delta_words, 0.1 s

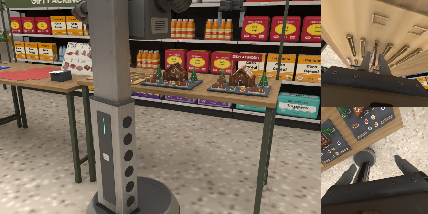R 366 39 1539, 0 100 0, 76 0 -65, 110. L -395 362 2122, 48 85 -23, 43 0 90, 24. Base. Camera 1285, 0 31 95, 100 0 0

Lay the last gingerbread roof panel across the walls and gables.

R right 0 L left 1 down 11 tipaway 0 B500500500
